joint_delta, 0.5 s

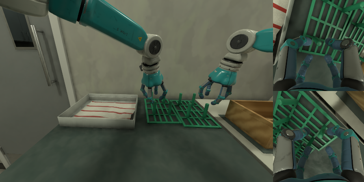R joints 66 45 -57 69 76 -77 -142, 608 -258 108, 20 14 -97, -98 8 -19, 51, tips 0 -32 124, 32 0 123, 0 32 123, -31 0 123. L joints 97 11 -105 50 -74 51 38, 603 -25 104, 30 -15 -94, 89 -30 34, 42, tips 0 28 123, 28 0 123, 0 -28 123, -28 0 123. Torso joints 502. Base. Head 6 20. Camera 169 9 287, 93 9 -34, 10 -100 0

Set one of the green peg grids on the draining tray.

R500500500500500500500501t500500500i500500500m500500500r500500500 L485468516432508526389509t500504500i505500500m500495500r495500500
